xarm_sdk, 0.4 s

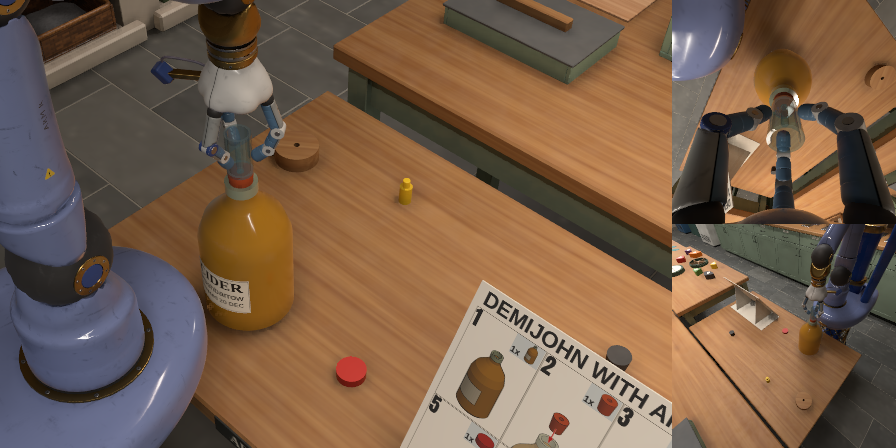R 351 33 306, 1 2 -100, 99 10 2, 33, tips 0 -24 146, 23 13 146, -20 10 146. Base. Camera -231 -662 1080, 52 47 -71, 68 -73 2
arm.set_servo_cartesian([351.3, 33.3, 305.6, 179.1, -0.8, 95.7])
arm.set_gripper_position(196)
arm.move_thumb(0.0, -24.5, 145.5)
arm.move_index(22.9, 13.3, 146.1)
arm.move_middle(-19.5, 10.5, 145.5)
base.move(0.0, 0.0, 0.0)

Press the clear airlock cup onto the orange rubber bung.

arm.set_servo_cartesian([351.4, 34.0, 304.1, 179.1, -0.7, 95.6])
arm.set_gripper_position(235)
arm.move_thumb(0.0, -27.9, 145.5)
arm.move_index(24.9, 14.2, 145.6)
arm.move_middle(-22.0, 12.8, 145.4)
base.move(0.2, 0.1, 0.0)
